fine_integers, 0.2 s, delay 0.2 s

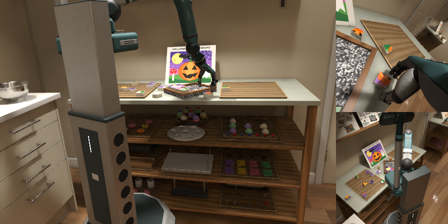R 496 -264 73, -3 18 -98, 72 -68 -15, 54, tips 15 13 124, 21 82 125, 4 81 125. Base. Camera -832 -954 402, 77 56 -31, 57 -82 -6
49644,-26372,7340,-27285,-11598,-574,5382,1526,1252,12443,2133,8154,12524,398,8113,12548,0,0,0

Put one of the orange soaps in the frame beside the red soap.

48859,-29852,6168,-27744,-11157,-697,5363,1519,1280,12442,2130,8173,12525,397,8098,12546,2,0,-2
